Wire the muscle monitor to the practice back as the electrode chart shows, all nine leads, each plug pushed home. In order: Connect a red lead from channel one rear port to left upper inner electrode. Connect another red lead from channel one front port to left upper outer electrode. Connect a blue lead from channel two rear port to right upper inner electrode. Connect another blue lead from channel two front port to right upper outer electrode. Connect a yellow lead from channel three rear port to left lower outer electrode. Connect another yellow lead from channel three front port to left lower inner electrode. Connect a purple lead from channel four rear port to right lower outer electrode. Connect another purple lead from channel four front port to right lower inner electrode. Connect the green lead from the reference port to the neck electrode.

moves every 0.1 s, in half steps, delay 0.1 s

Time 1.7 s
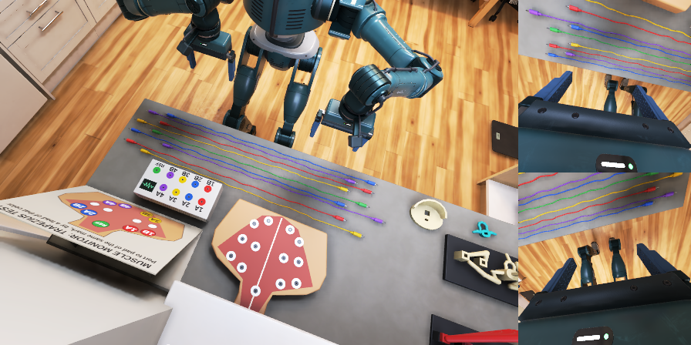C567 R474650393500600500406500534110e419627433 L560653339500600500406500534110e616630377

hold
R500494500 L500494500
R500480500e500482500 L500482500e500482500
R500464500e500464500 L500464500e500464500
R500454500e500454500 L500452500e498454500
R500452500e502456498 L500452500e498456500
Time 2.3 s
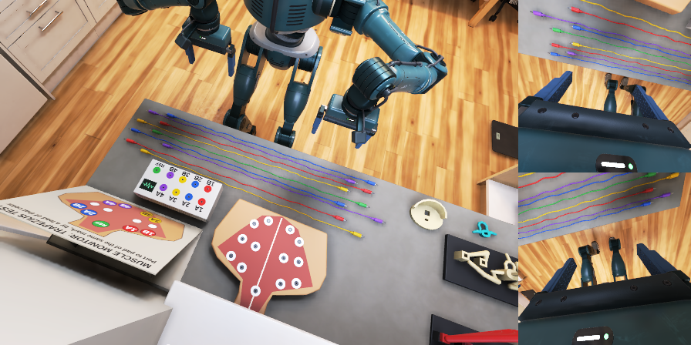C567 R474643393500600500406500534110e419620433 L560646339500600500406500534110e616624377

R500462500e500464500 L500462500e498464500
R500468500e500468500 L500468500e500468500
R500472500e500470500 L500470500e500470500
R500480500e498476502 L500480500e504474501
L500494500
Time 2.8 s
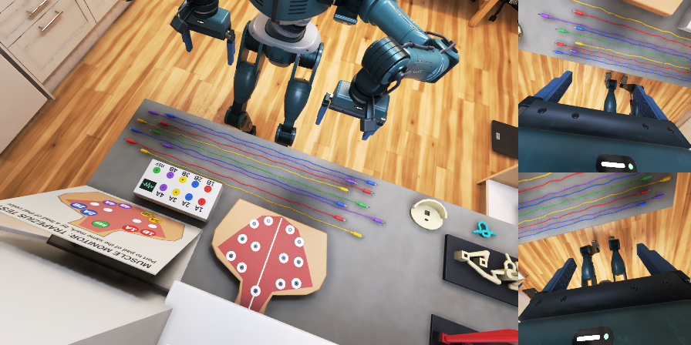C567 R474634393500600500406500534110e419611433 L560637339500600500406500534110e616615377

hold
R500502500
hold
hold
B503501494
B511505481
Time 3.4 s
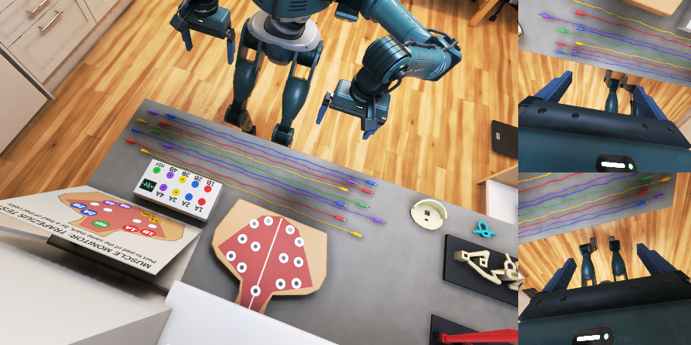C567 R474634393500600500406500534110e419611433 L559638339500600500406500534110e615615377

B520510463
B528513448
B533515440
B534515440
B530513447
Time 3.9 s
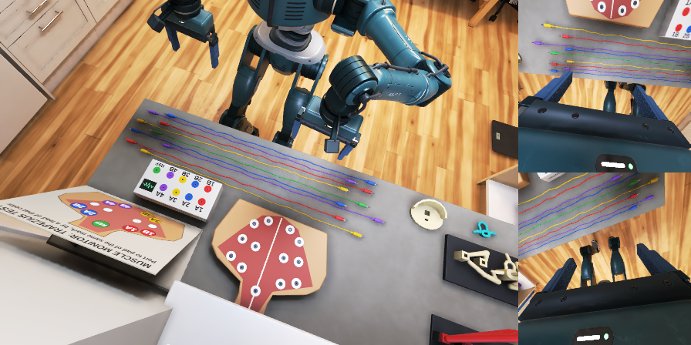C567 R461634389500600500413500550110e413611439 L536638322500600500413500550110e595614346

B523510459
B513506476
hold
hold
hold
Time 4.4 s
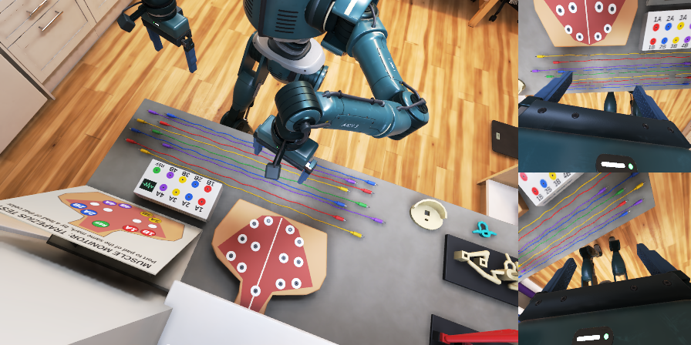C567 R452634388500600500419500559110e410611442 L520638313500600500419500559110e584614335

hold
hold
hold
hold
hold
R504502499500500498500
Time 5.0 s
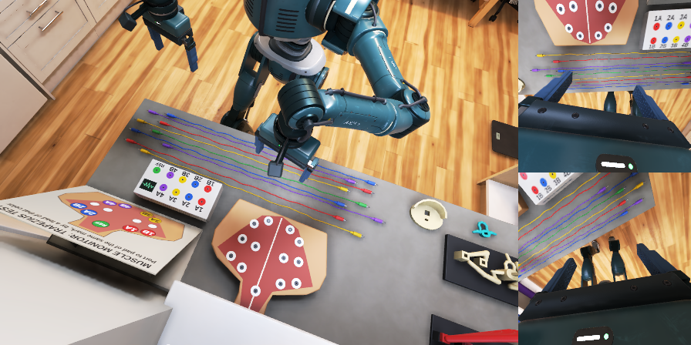C567 R453634388500600500419500558110e410611442 L520638313500600500419500558110e585614335

R513504498499500494500e500496502
R521506498500502488500e497498506
R529506499501504482500e497494508
R537508497502506476500e497494508
R545508496501506472500e497496508
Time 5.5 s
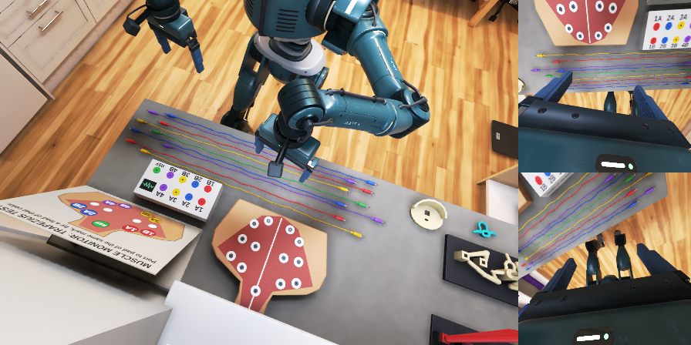C567 R459636388513599501421510561110e410610443 L520638313500600500419500558110e585614335

R556506496502510468500e496492509
R562502495505514462500e496494509
R565494491506518456500e496490511
R567488488509522453500e496488511
R566480482509528449500e496488513
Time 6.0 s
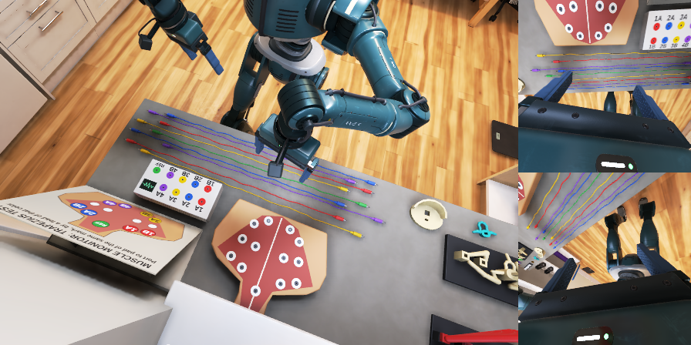C567 R476636386548587501439533572110e409608445 L520637313500600500419500558110e585614335

R562470475512536445500e492492519
R554460463515542442500e492490521
R542454451519550440500e495488517
R525450440521556441500e494488519
R503450425523562439500e494490519
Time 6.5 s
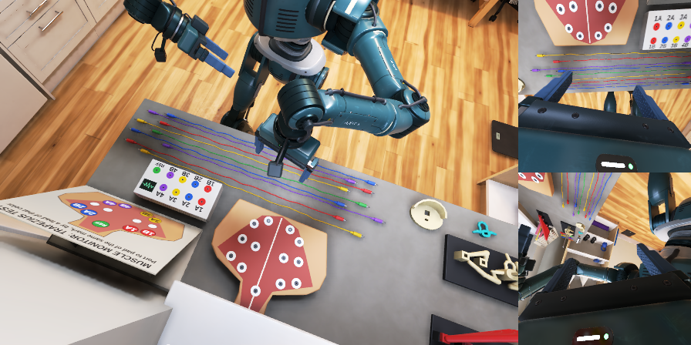C567 R489623372585548478503536593110e408604450 L520638313500600500419500558110e585615335

R477454414525566440500e494492519
R450462405527572442500e494492521
R424474403529576444500e494490523
R399490406530578447500e494492523
R373508414532582449500e496488524
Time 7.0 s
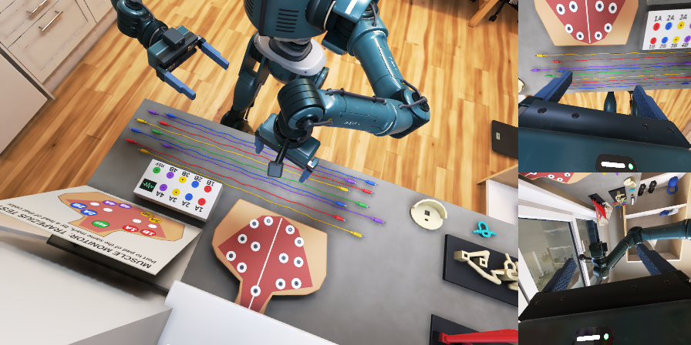C567 R470617347569517430572492569110e406602455 L520638313500600500419500558110e585614335

R354528429533584451500e496490524
R343544447533582455500e496492524
R337558470532582459500e496494522
R337570492533580463500
R343578514532576467500
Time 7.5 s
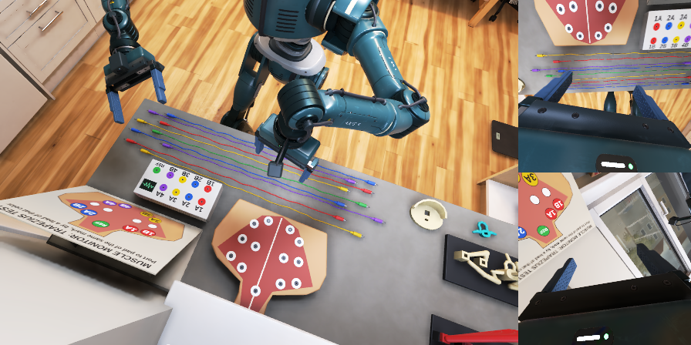C567 R432630338516525405587450502110e405599461 L520638313500600500419500558110e585615335

R355580535530572471500
R369580549529568475500
R385576560529562477500
R403570566526556480500
R421562567523550484500
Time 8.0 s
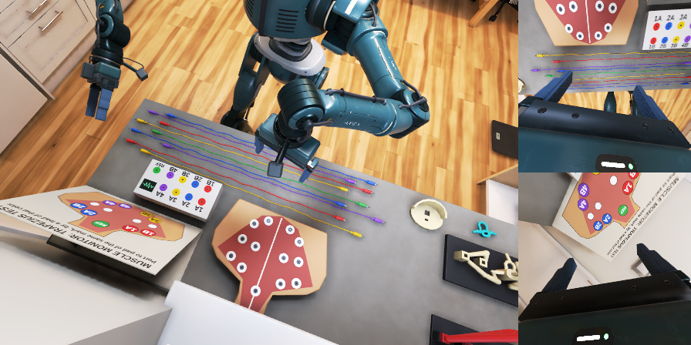C567 R396652353467553422551441438110e405598466 L520638313500600500419500558110e585615335

R435552565521542488500
R451540556518534491500
R465532546514526492500
R478522533509518494500
R488514520507510497500
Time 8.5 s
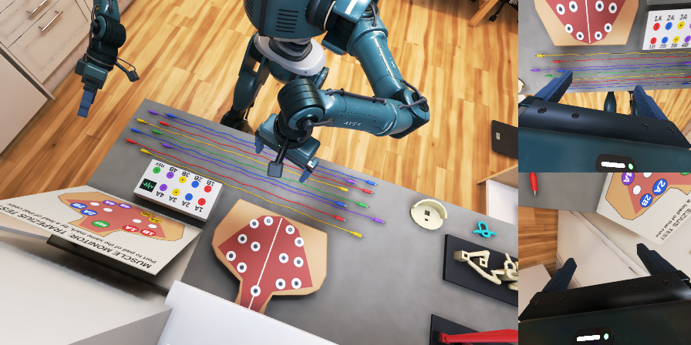C567 R386661365454565439529446421110e404598468 L520638313500600500419500558110e585615335

hold
R500500500500502500500
hold
R500500500
R500502500502500500460 L502502500500502500460
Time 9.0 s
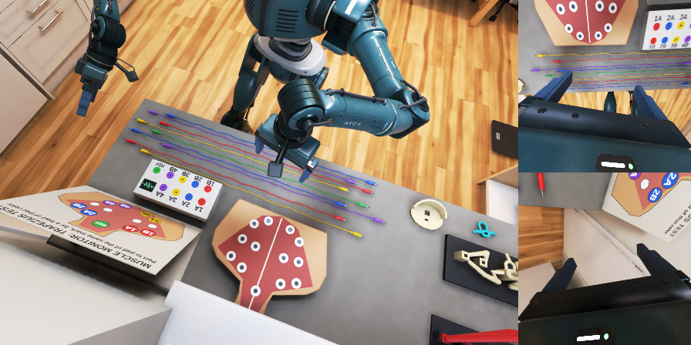C567 R385662366453566441527447419109e404598468 L520638313500600500419500559110e585615335

R508510501506504501460 L523512496501510492460e514496503
R520520502509510504460e500512476 L548524493505518485460e530488505
R528528501511516504460e503518464 L561530491508524481500e535484508
R528528501513518504460 L563532489508528479460e529486507
R525526498513518504460 L559530488506530479460e527482509
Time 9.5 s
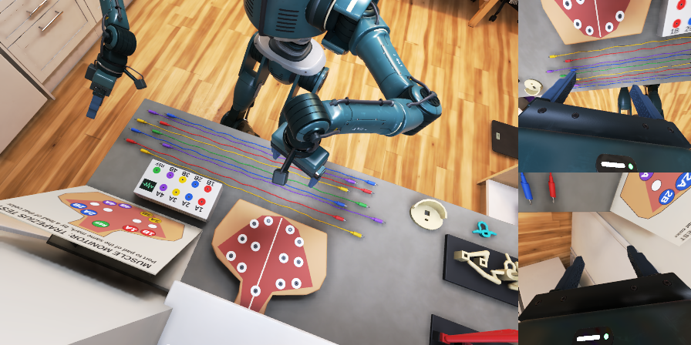C567 R391667366445570454518457412064e405600460 L534645311516599504433508574084e591612336

R522528500515518505460 L555532490506530479460e521480508
R520526502515518505460 L548530491506530477460e509488504
R518524501515520505464 L547528490506530477460e509490504
R516528501515520505500 L544532492506530477460e508492503
R514526501515518505500 L540532491506530479462e502496500
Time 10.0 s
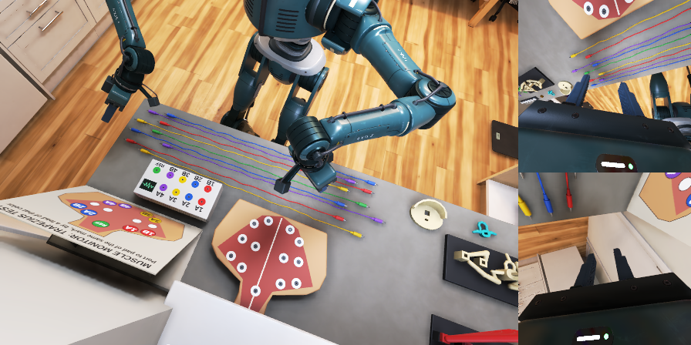C567 R396675367435572476503471404019e410601445 L547653309537593502460515591039e595608338

R514526503515518505500 L538532491508530479500e506490503
R514526501515518505500 L540534493506530477500e502486502
R514528501515518505500 L540536493506530477500e504494503
R512526500515520505500 L536538490506530479500
R512528500515520505500 L536540490506528479500
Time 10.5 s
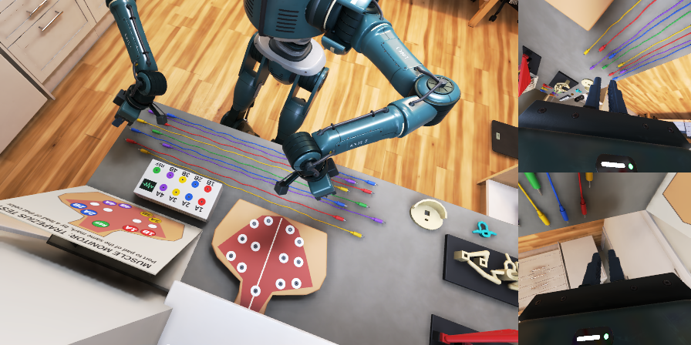C567 R399682367429571499487485402015e417606432 L557663306555583494491513599015e596607338

R513530498515518505500 L536542492506528477500
R512530500513516504500 L534546492506530477500
R510530502513516504500 L532548494506530479500
R508528501511516504500 L530552493506530479500
R508528499509514504500 L530554493506528479500
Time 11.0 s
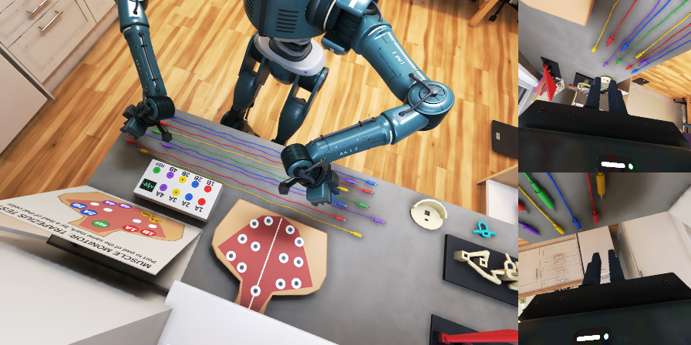C567 R402690367428567518472496404015e426616421 L566677304569570481521506598015e596612338

R506524499509510504500 L523550494505524483500
R504522501508508501500 L519546497504518487500
R504526501504506501500 L517554497504512491500
R504534501 L517562497501508494500e489516496
R502536498 L514568499
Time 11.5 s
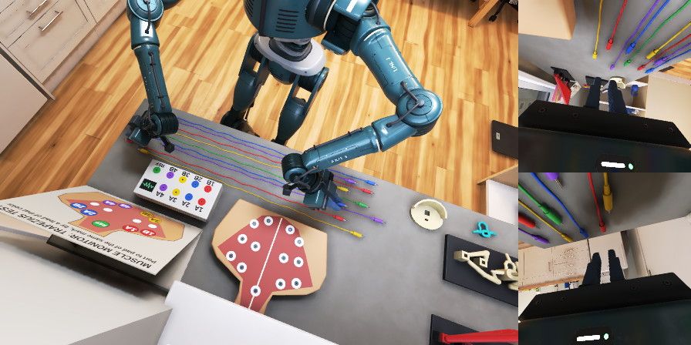C567 R403698367428565526466500406015e432624417 L572692303572564474534500594015e594617337

R502536500e506534499 L510568500
R502530500502500500500 L508558499
R500520500 L504542499
R500510500 L500524500
R500506500 L500508500
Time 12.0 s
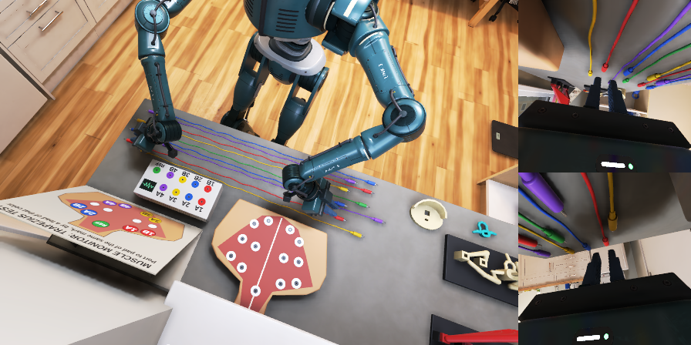C567 R404704367428564527466501406015e434630416 L573704303573564474534500594015e590623336

hold
L500500500
hold
hold
R487508502 L511510494
R477518506498502500500 L523520488
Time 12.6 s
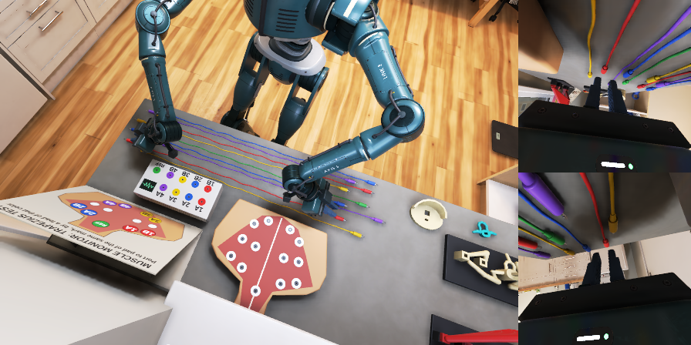C567 R403705367428564526466501406015e434630416 L574705303572564474534500594015e591624336

R470522507 L527522487502502500500
R473520505500502500500 L525522488
R479522506 L522522492
R485522503 L514522492
R493520503 L507520497
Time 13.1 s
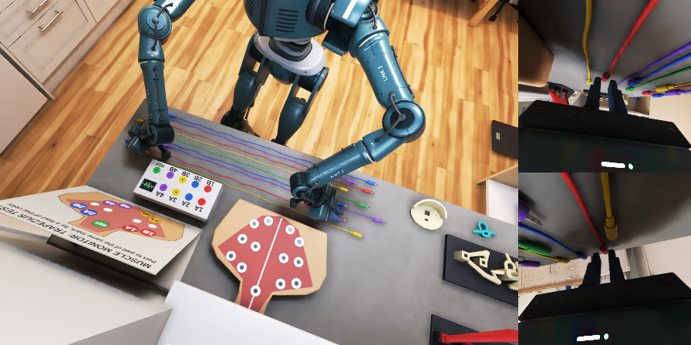C567 R396711369429565527465500406015e434635417 L580711300572564474535500594015e592626337

R498514502 L502516500
R500508500 L500508500
hold
hold
R500508500500500500485 L500508500500500500485
hold
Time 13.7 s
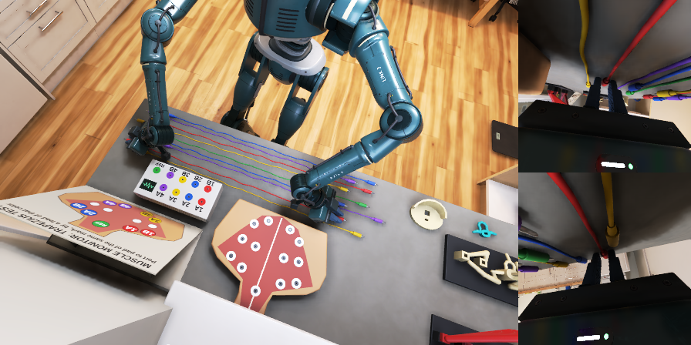C567 R396712369428564527465500406014e435637417 L580712300572564473535500594013e592627337

hold
hold
hold
hold
R503482496497500495500 L497482495501498508500
R510454492493504493500 L494458491499494514500
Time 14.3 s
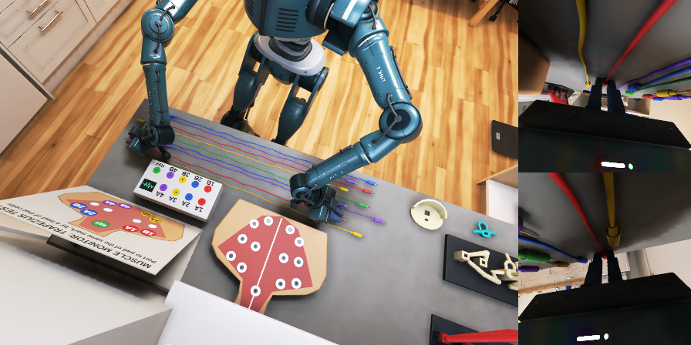C567 R396711369429565527465500406011e433635418 L580711300571565474534500594011e593626337

R519434485486510487500 L488442488496488520500
R530436479479512482500 L482442485493486525500
R537444474477514480500 L478450478493484529500
R544454469477516480500 L474458475492482531500
R547464468475516479500 L472466473494482531500e517478505
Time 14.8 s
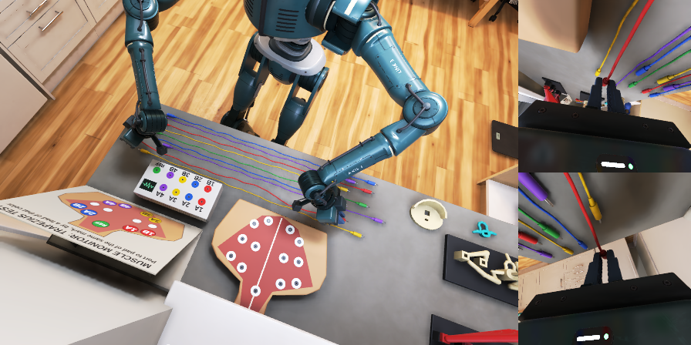C567 R406694362445581520452488413011e427623421 L574696294555581479517514598011e602619340

R547472468475516479500 L471472470494484531500
R545476468475516479500 L471476470492482531500
R545480466476516477500 L471480472492482531500
R545484466476514477500 L469484472492484531500
R545488468475514479500 L469486470492484531500
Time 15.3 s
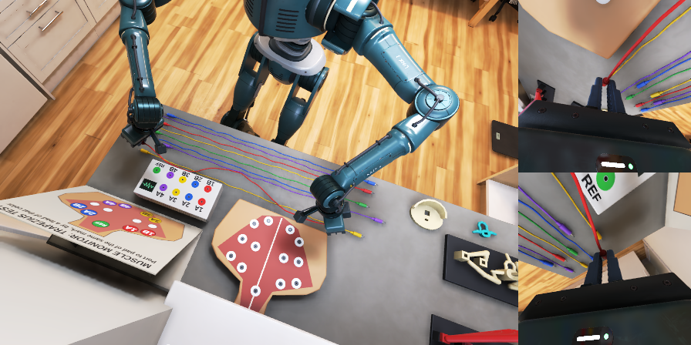C567 R418689354463593507438481424011e426621422 L567690287534592480498522598011e605617341

R545492468475516479500 L469490470494482531500
R545492468475516479500 L469492470494482531500
R545492468475514479500e493500507 L467492470492484531500
R545494466476514477500e495500505 L467492470492484531500
R545494466476516477500 L467496470492484531500
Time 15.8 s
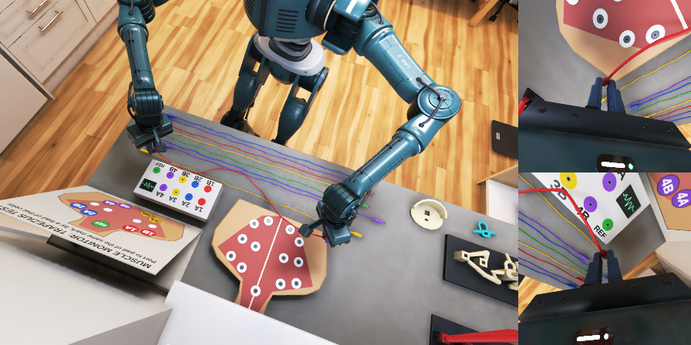C567 R430686344482598489424479439011e424621423 L558688278509597478475524594011e605617341

R545496466475516479500 L467498470492482531500
R545498464475514479500 L465498469492482531500
R545500464476514477500 L465498469492484531500
R548500462476516477500 L465500467494484531500
R548502460475516479500 L464502465494484533500
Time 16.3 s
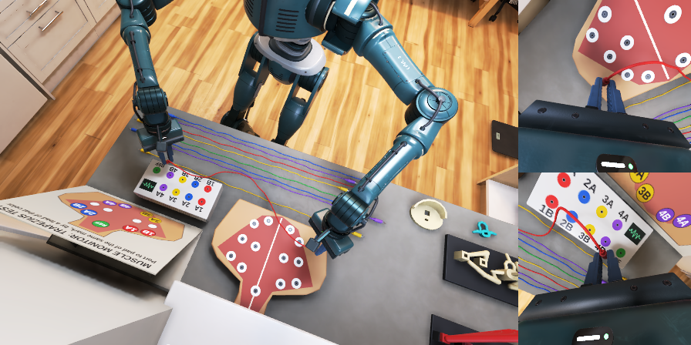C567 R443686335499595468412484455011e424626424 L548687269485595471454519587011e605620341

R549502456475514479500 L462504465492482531500e491506496
R551504454475514479500 L462504465492482531500
R551506452475516479500e516524489 L458504462492484531500
R554508451475514481500e518520489 L458510462492484531500
R547510454479512482500 L460510464493484527500
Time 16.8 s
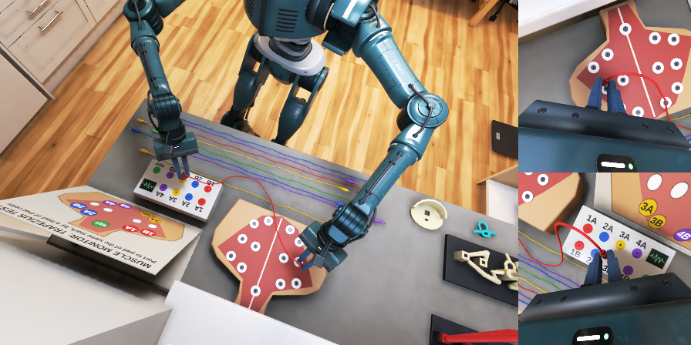C567 R457687322510584447404494471011e427633422 L537689259463585461436508577011e601623339

R542510459482510485500 L463512467494486523500
R533510463488508490500 L469512472495490517500
R527512466491506494500 L472510475497494514500
R520514471494502497500 L476512477499496508500
R513512474 L479514482
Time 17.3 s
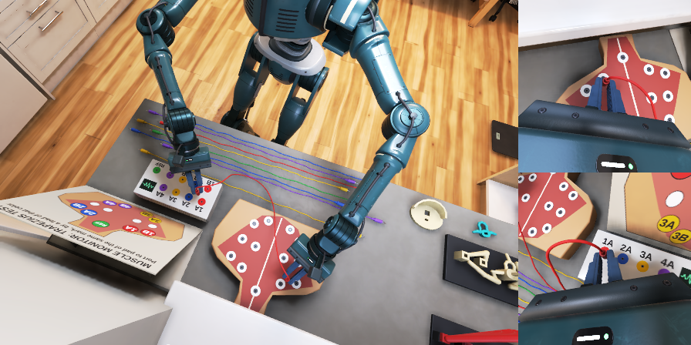C567 R466690312514577437402500478011e435638417 L529692252455577455429500571011e593629337

R507508483 L488508488
L497504493
hold
hold
hold
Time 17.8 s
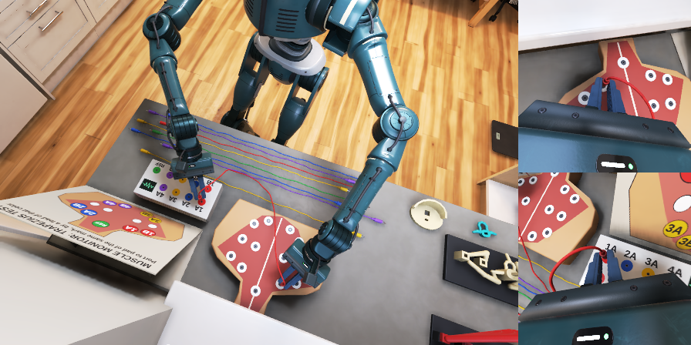C567 R467691310514576437403500478011e438639416 L527694250455577455429500571011e589630337

R500500500 L500498500
hold
R500504500 L500502502
R498510502 L500508502
R498514502 L500512502
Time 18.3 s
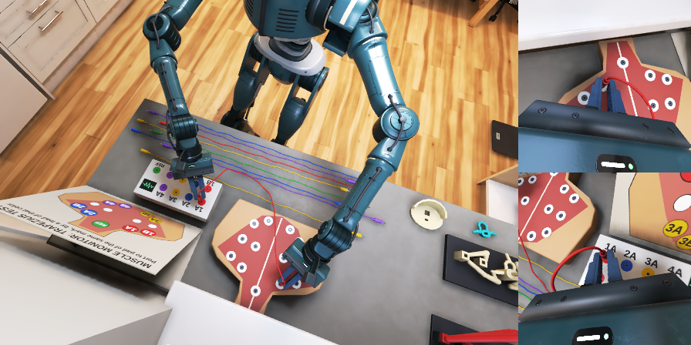C567 R466693310514576437403500478011e438639416 L527694250455577455429500571011e589631337

R500514502 L500512500
R502514500 L500514500
R500514500 L500516500
R500512500 L500512500
hold
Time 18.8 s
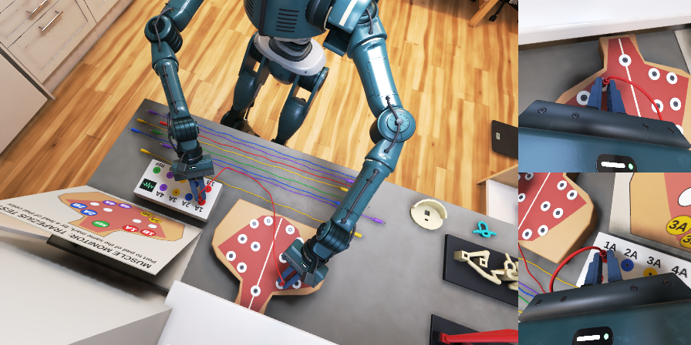C567 R466695310514576436403500478011e439641416 L527697250455576454429500570011e588633337

hold
R500506502
hold
R500512502 L500510500
R500520502 L500520500
R500524502 L500524500
R500526502 L498524500
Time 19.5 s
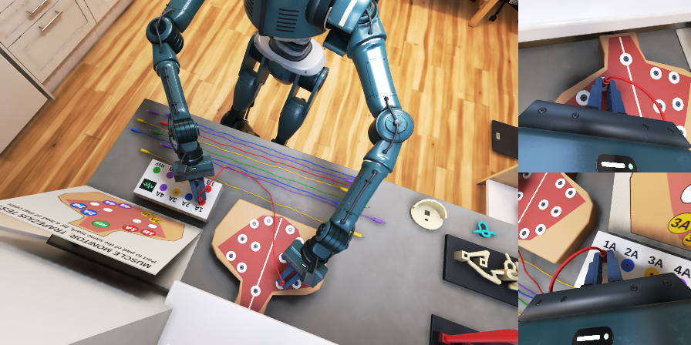C567 R466697310514575436403500478011e440642416 L527699250454576454429500570011e588634337

R500526502 L498524500
R500520502 L500520500
R500522502
hold
R500516502 L500514502
